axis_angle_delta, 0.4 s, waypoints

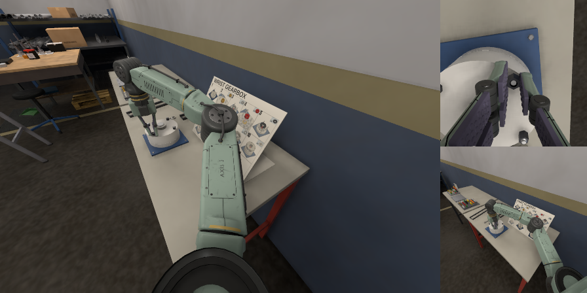R 805 209 103, 0 0 -100, -28 96 0, 12. Base. Head -8 42. Camera 239 -12 490, 73 -10 -67, -14 -99 0

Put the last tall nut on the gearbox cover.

position: 0.1 0.0 0.0; rotation: -0.01 0.01 -1.00 53.0; gripper: 0.0
base: 0.0 0.0 0.0
